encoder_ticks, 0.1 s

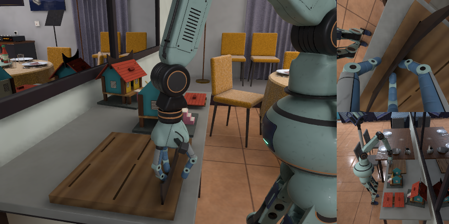R joints -29 45 114 -7 18 36, 379 220 17, 0 0 -100, 100 -1 0, 38, tips 0 -38 147, 19 11 147, -19 11 146. Torso joints 322. Base. Camera 281 782 388, 17 -93 -33, -98 -18 0
1713,2559,3350,1974,2248,2459,38,0,-38,147,19,11,147,-19,11,146,322,0,0,2048

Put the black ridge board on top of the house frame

1713,2559,3350,1973,2248,2459,31,0,-25,147,19,11,147,-19,11,146,322,0,0,2048
